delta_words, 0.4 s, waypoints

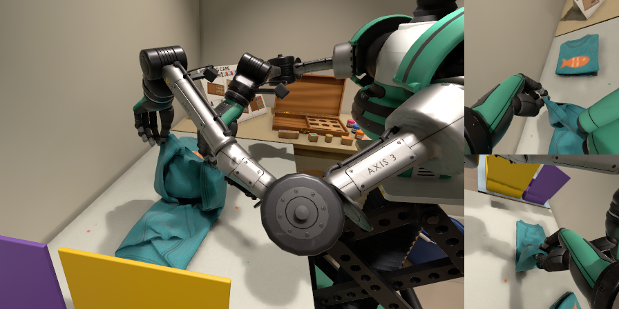R -18 274 486, -1 100 0, -77 0 -64, 0, tips 19 47 122, 20 60 126, 5 54 124, -13 50 122, -28 52 109. L -158 253 537, 0 100 0, 53 0 -85, 0, tips 15 -52 119, 28 -52 125, 4 -51 123, -12 -49 122, -27 -51 109. Base. Camera 438, 2 47 88, 100 -5 0

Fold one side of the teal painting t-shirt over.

R right 7 down 19 away 16 tipaway 0t502527485i499476490m500493497r500500500l500500500 L right 5 down 17 away 15 tipaway 0t505480488i492515493m500505497r500500500l500500500
